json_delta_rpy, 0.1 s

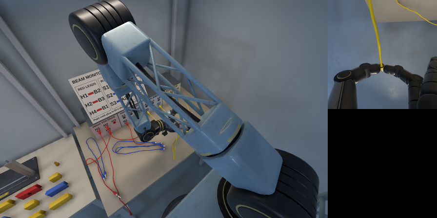R 465 -229 287, -15 -96 -23, 98 -17 5, 6, tips 0 -17 159, 30 124 158, 0 12 159, -30 126 156. Camera 142 217 952, 51 -42 -75, -64 -77 0

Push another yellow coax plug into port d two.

{"arm": {"position": {"x": 1.8, "y": 2.9, "z": 28.9}, "rotation": {"roll": -3.3, "pitch": 1.2, "yaw": 0.0}, "grip": 0.00}}
